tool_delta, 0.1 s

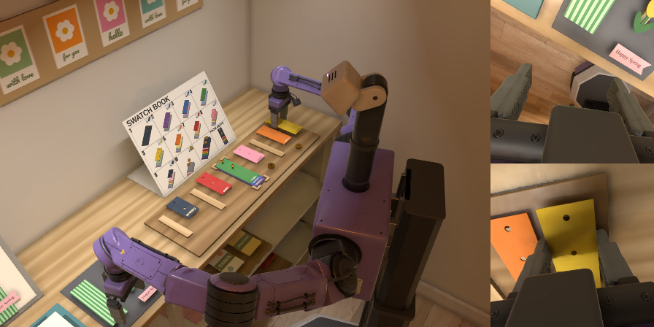R 133 1112 1585, 0 100 0, 59 0 81, 57. L -296 1026 676, 0 100 0, 28 0 96, 94. Camera 1150, 0 65 76, 100 0 0

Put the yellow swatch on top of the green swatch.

R501479477500500500490 L500500500
